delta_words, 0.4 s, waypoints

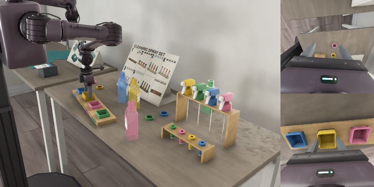R -298 621 1435, 0 100 0, 47 0 -88, 57. L -437 442 1802, 0 100 0, 88 0 47, 80. Base. Camera 679, 0 40 92, 100 0 0

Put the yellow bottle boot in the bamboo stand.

R down 16 away 1 tipaway 0 close 5 L right 0 B500500500
